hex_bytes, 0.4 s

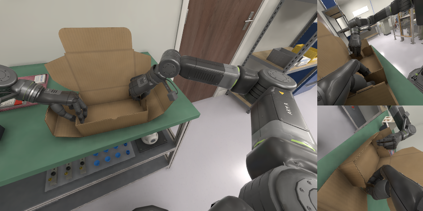R -48 395 418, -5 91 41, -95 9 -30, 0, tips 13 41 124, 18 53 124, 1 52 125, -11 43 56, -22 42 51. L -251 396 289, 33 93 -16, -89 25 -38, 0, tips 16 -39 124, 24 -51 126, 6 -51 125, -10 -42 56, -21 -42 51. Base. Head -32 38. Camera 443, 6 72 69, 100 -9 0

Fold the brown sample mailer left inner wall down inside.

7EC7E77DF800800800FFF7AB6738C480A8E18687D489C84F8008008007F38017FC800800800800800800FFF800800800800800800800800800800800800800800800800800800800800
